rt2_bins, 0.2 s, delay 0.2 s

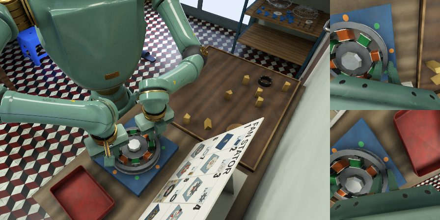R 487 -126 867, -1 0 -100, 3 -100 0, 16. L 480 27 870, -1 0 -100, -3 100 0, 16. Base. Camera 863 -155 1491, -57 33 -75, 48 88 1

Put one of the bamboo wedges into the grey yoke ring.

0 128 128 132 128 128 128 218 127 128 133 128 128 128 218 128 128 128
